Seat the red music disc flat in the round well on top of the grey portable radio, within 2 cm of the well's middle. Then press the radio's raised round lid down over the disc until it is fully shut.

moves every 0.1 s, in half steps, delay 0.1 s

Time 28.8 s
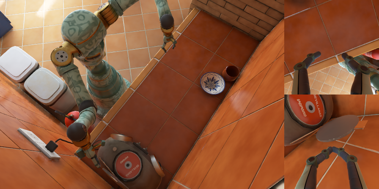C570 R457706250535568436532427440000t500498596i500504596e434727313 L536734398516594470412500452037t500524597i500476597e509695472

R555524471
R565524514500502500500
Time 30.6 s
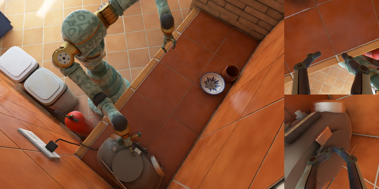C570 R488734262529567432526426438000t500501595i500506597e444745330 L536734398516594470412500452037t500524597i500476597e509695472

R496444520
R497450519
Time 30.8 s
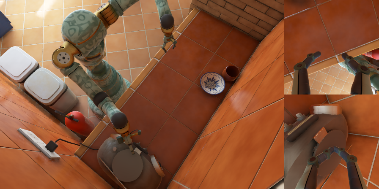C570 R488729264529567432526426439000t500501595i500506597e445743330 L536734398516594470412500452037t500524597i500476597e509695472

R497464513
R495482506
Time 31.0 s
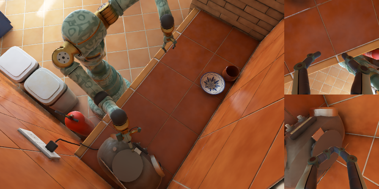C570 R488724266529567432526426439000t500501595i500506597e447740330 L536734398516594470412500452037t500524597i500476597e509695472

R496492502
hold
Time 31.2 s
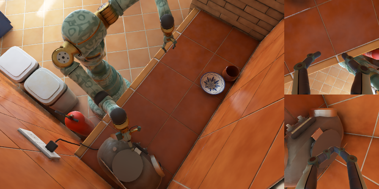C570 R488722267529567432526426439000t500501595i500506597e447739329 L536734398516594470412500452037t500524597i500476597e509695472

hold
R491492516t500510494i500479487
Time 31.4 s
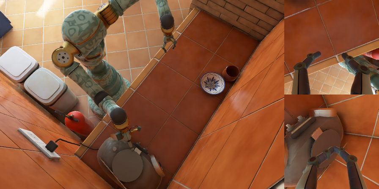C570 R488722267529567432526426439000t500501595i500506597e447739329 L536734398516594470412500452037t500524597i500476597e509695472

R484484537t500498501i500491496
R479474558t500471506i500520504
